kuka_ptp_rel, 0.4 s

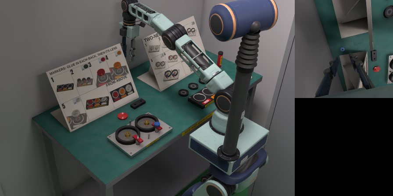R joints -2 60 -21 33 23 90 -102, 704 -23 1049, 0 9 -100, -100 -5 0, 43. Torso joints 372. Base. Camera -610 1094 2055, 58 -56 -60, -69 -72 1

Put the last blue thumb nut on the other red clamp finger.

PTP_REL {A1 1.49, A2 5.18, A3 1.97, A4 -3.53, A5 -0.30, A6 -1.33, A7 -6.10}
